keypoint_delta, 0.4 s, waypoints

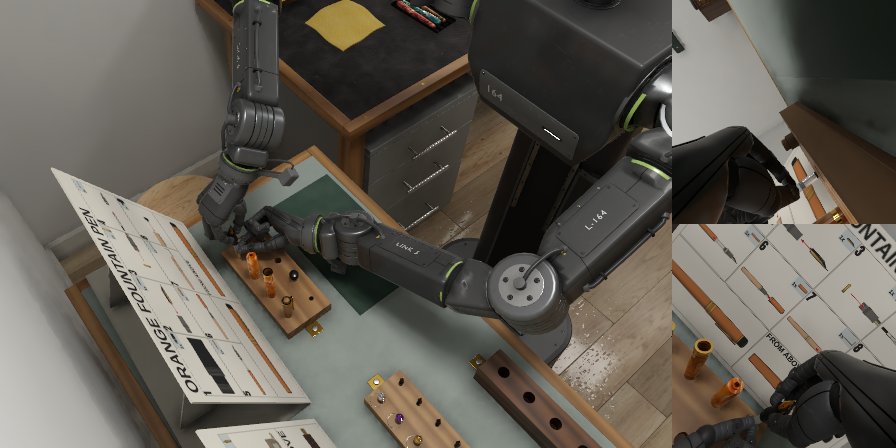R -167 815 563, 6 100 6, -74 9 -67, 5, tips 12 31 104, 20 49 105, 5 49 105, -8 34 50, -17 33 45. L -156 863 568, -89 24 -40, 41 -1 -91, 0, tips 13 -35 104, 14 -43 104, 6 -37 56, -9 -35 50, -18 -34 45. Base. Camera 917, 0 81 58, 100 0 0

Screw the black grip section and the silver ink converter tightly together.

R500499500499503475497500517t500504499i500497499m500497499r500500499l500500499 L498500499501500499501500499t500501500i500498501m500500504r500501503l501501503 B500500500
